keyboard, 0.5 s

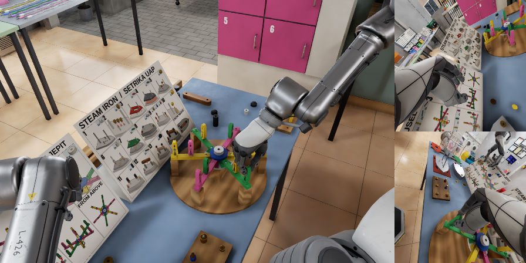R 128 650 587, -3 100 -1, -88 -3 -47, 0, tips 17 39 133, 17 61 135, 7 48 67, -11 46 60. L -288 560 405, 0 100 0, 7 0 -100, 32, tips 15 -27 134, 25 -75 135, 7 -75 135, -11 -44 71. Base. Camera 804, -1 66 76, 100 2 0

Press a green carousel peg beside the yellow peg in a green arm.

R> d1 f8 q2 L> x1
